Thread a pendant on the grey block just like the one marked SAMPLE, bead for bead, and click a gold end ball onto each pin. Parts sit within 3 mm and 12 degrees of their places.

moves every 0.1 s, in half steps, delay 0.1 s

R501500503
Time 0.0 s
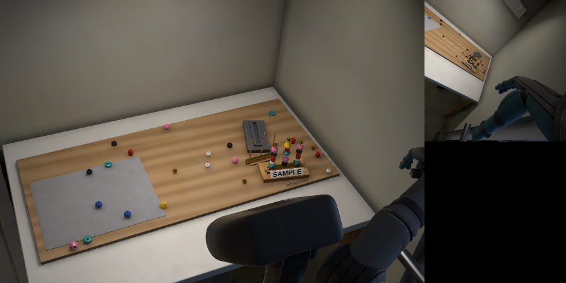C542 R610703452500600499493501600080t513490603i518589604m503590605e559684378

R501496503
R501482503e500482500
R499464502e500464500
R500446500e500448500
R500432500e503442503
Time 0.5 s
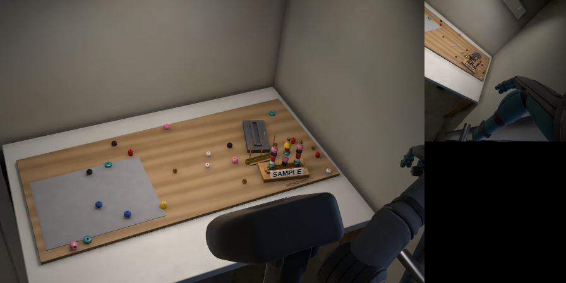C542 R610700452500600499493501600080t513490603i518589604m503590605e559680378

R502432501e503442503
R501434503e503442503
R501440503e502442501
R499442502e500442500
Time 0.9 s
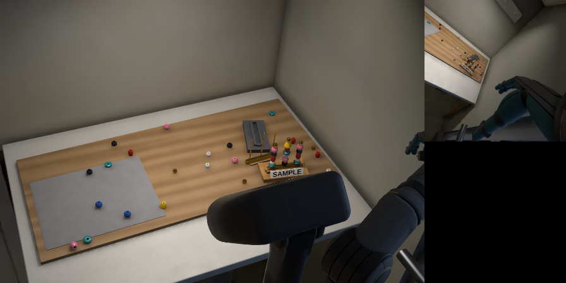C542 R610690452500600500493500600080t513490603i518589604m503590605e559671379

R499444502e500442500
R499452502e497442497
R501466503e497452497
hold
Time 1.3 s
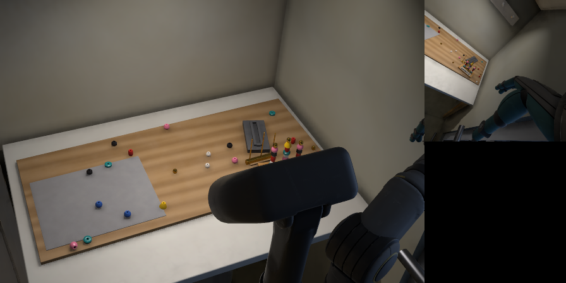C542 R610682452500600499493501600080t513490603i518589604m503590605e559662378

hold
hold
hold
hold
B503501502
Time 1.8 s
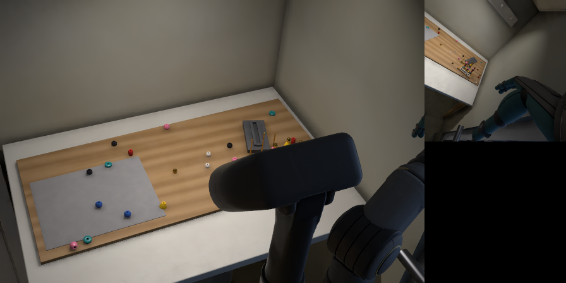C542 R610680452500600500493501600080t513490603i518589604m503590605e559661378

B511503506
B522505511
B532508516
B541511521
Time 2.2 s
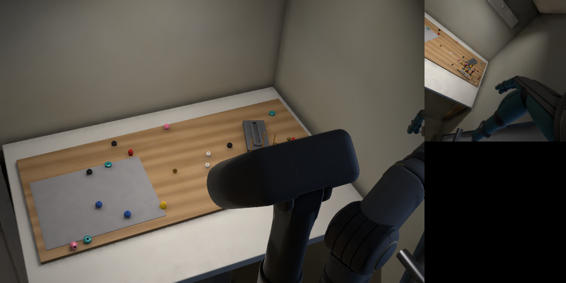C542 R606680458500600500491500600080t513490603i518589604m503590605e556661386

B550514526
B557516530
R498500504 B562517533
B566518534
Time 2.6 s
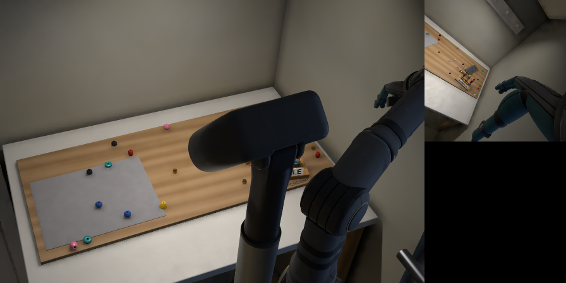C542 R591680482500600500483501599080t513490603i518589604m503590605e546661407

B568519535
B569519536
B568519536
B565518534
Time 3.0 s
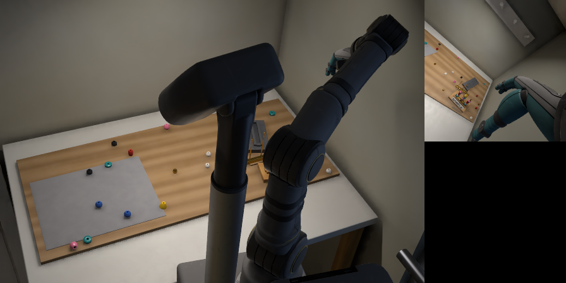C542 R569680512500600500473501596080t513490603i518589604m503590605e532661433

B561517532
B555515529
B547513525
B538510520
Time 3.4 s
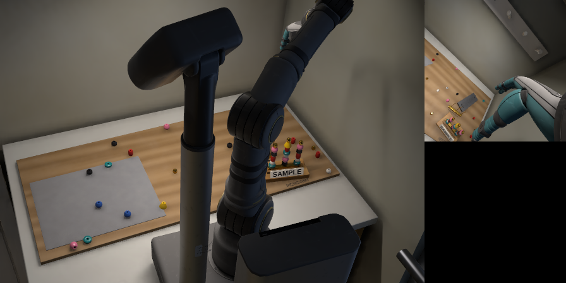C542 R547680536500600499465501594080t513490603i518589604m503590605e518661452

B528507515
B518504509
B508502504
hold
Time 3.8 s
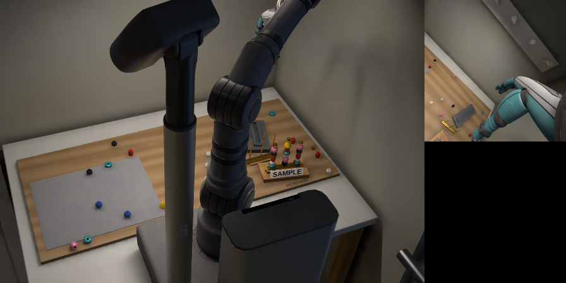C542 R537680546500600499461501592080t513490603i518589604m503590605e513661459

hold
hold
hold
hold
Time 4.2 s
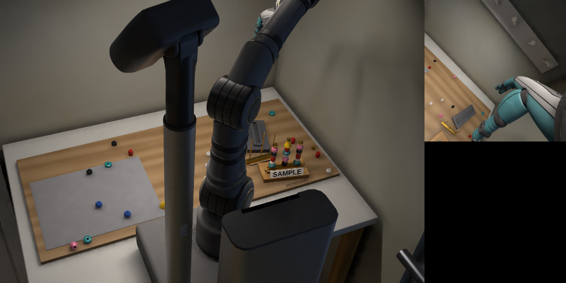C542 R537680545500600500461501592080t513490603i518589604m503590605e513661459

Ri499500500m500494500
Ri497500500m500472495
Ri496500500m501453477
Ri496500500m502457464
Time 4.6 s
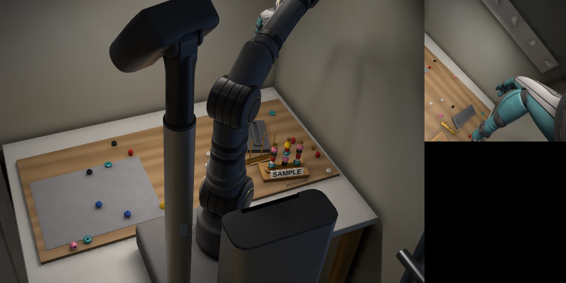C542 R537680545500600500461501592073t513490603i515589604m502561599e513661459

Rm503476467
Rm501492481
hold
Rm500499495
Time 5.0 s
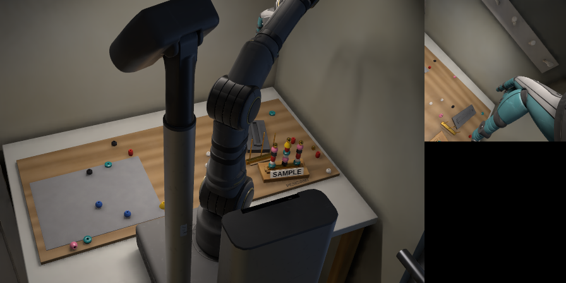C542 R537680545500600500461501592060t513490603i513588604m505537566e513661459

R500502503498502499500t500502501i500497501
R500514506495508490500t500508501i500492499
R499530510493516481500t500510498i500488493m500500499
R500546513488524471500t500512494i500488489
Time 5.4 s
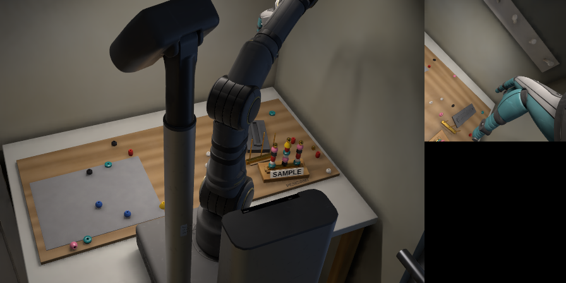C542 R537682546504600498464504593050t512495604i513578604m505536563e512661459

R498556514487528466500i500490488
R500562516486530461500i501490492
R500564516486532461500t497498492i501490496
R501564517484532460500i501491499
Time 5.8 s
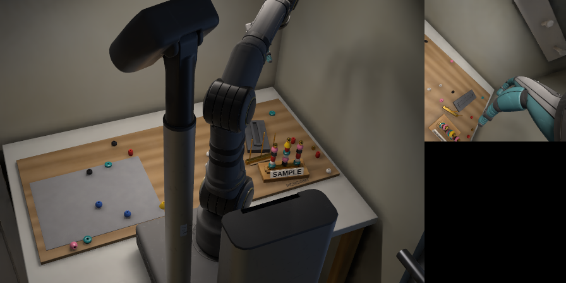C542 R538691547521597488481516597029t514509604i514564591m505536563e510661457

R502564520484532460500t499499488i501489500
R502564520484532460500t499506492i500495500
R500566518486532461500t500510495i500495500
R500566516486532461500t501510497i501497500
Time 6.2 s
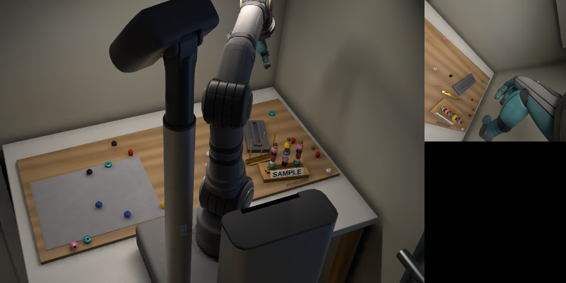C542 R539701549537589474502527596021t513512592i514556592m505536563e510661460

R500568516486532461500t501509499i500497500
R503568515484532460500t501510500i500498500
R504568517484532460500t500503500i500497499
R504568517484532460500t500503498i501493497m500500498
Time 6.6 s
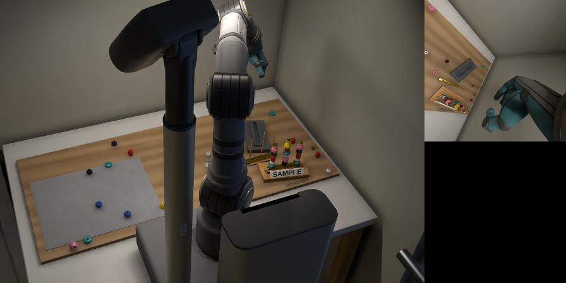C542 R539711551548578460524532591009t514523591i515553592m505536563e512661467

R504566517487530460500t500500499i500500501m500501500
R507566516487530460500t501503500i500502501
R507566516486530461500t501503500i500499500m500501500
R507566516484532460500t501508497i501493496m500500497
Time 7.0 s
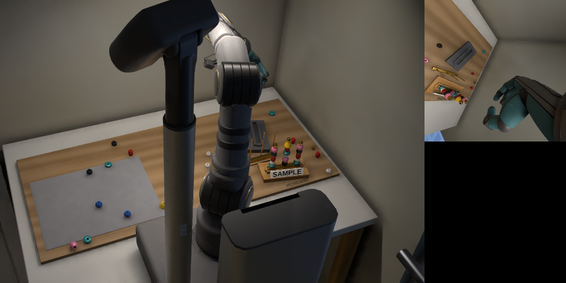C542 R541720552555563446546532583007t515525590i515552591m505537562e516663480

R506566518484532460500t500501500i500501500m500499500
R506568518484532460500
R507568516484532460500i499505502m500500502
R507568516484532460500t500499501
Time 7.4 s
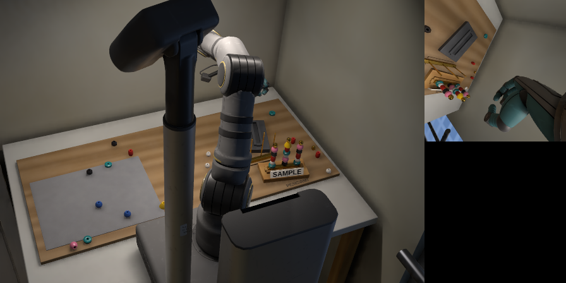C542 R541730554555547431565527571005t515526590i515552591m505536562e518671496

R507570514484532460500
R507570514484532460500
R507570511484532460500e470592585
R505568510484530463500e462596575
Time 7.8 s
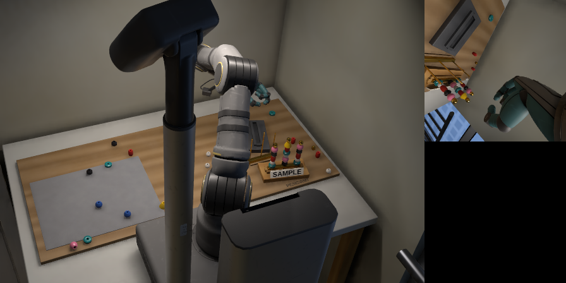C542 R542740556550529419581518556006t515526590i515553591m505537562e516684511

R506568508486528464500e457598566
R507576504488524468500e456598555
R508582499489522472500e458600546
R507578495490518478500e463590534
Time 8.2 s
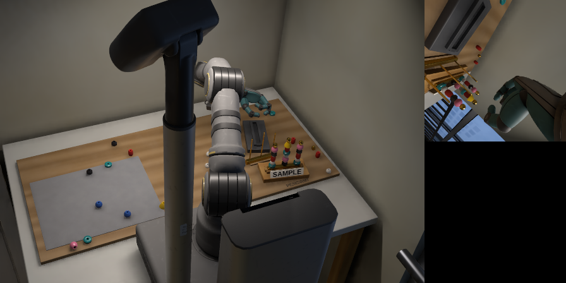C542 R543751557541515410590506543006t515526590i515553591m505537562e510699521

R505568494493514484500e469576524
R502546494496508489500e477550515
hold
hold
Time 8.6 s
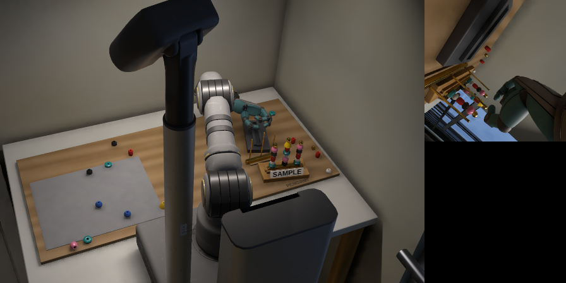C542 R543759556537509407593501537006t515526590i515553591m505537562e506709524

hold
hold
hold
R505502491500498500500
R511504481500496500500
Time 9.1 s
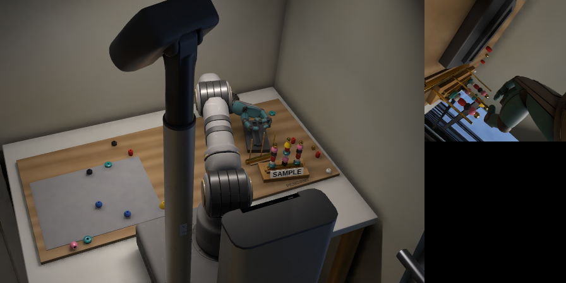C542 R544760555537509407593500537006t515526590i515553591m505537562e505709524

R515504473e491472489
R515502470500496500500e486472488
hold
R506500487
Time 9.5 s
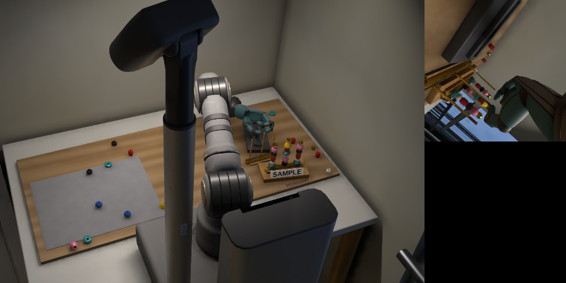C542 R546760551539509408592500539006t515526590i515553591m505537562e504705523

hold
hold
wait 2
Rt500505500i501495500
hold
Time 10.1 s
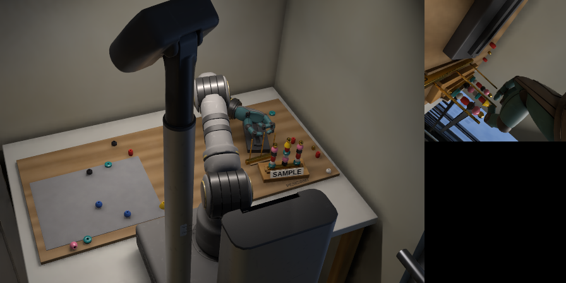C542 R546760551539509408592500539006t515526590i515552591m505537562e504704522

Rt500505500
Rt500503500i500495500
Rt500502500i500495500
Rt500503500
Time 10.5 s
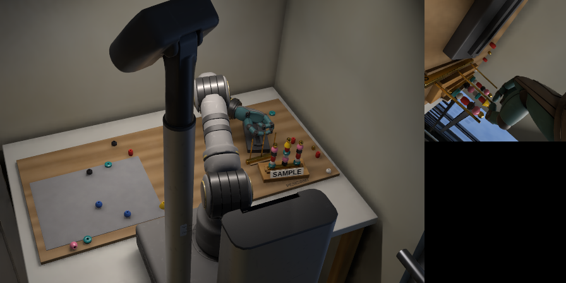C542 R546760551539509408592500539000t515531591i516546592m505537562e504704522

Rt500504500i501497500
Rt500504500i500501500
Rt500501499i500498499
Rt501503497i501495497m500500498
